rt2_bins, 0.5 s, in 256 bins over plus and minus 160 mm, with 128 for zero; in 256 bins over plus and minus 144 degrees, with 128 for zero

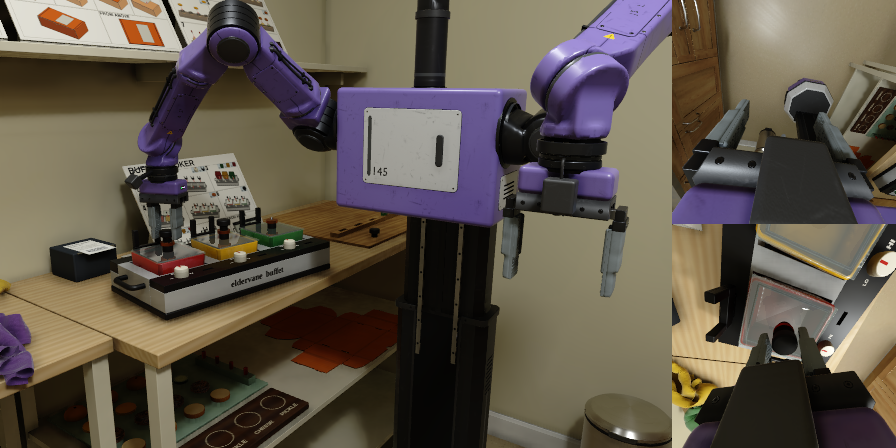R 270 -531 151, 0 0 -100, -32 95 1, 41. L 441 340 271, 0 0 -100, 0 -100 0, 94. Base. Camera 1078 453 472, -82 -53 -24, -55 84 1

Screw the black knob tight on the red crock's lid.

0 128 128 128 128 128 185 145 128 128 128 128 128 128 0 128 128 128
